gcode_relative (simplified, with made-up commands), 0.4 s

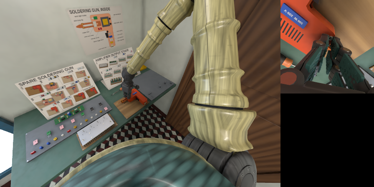R 633 -171 873, 12 10 -99, -64 77 0, 8. Base. Head -27 47. Camera 122 -37 1455, 61 -30 -73, -45 -89 0

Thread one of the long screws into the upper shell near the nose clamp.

G91 G1 X3.3 Y-12.8 Z-1.1 A-0.3 B-0.2 C-46.8 S0.1
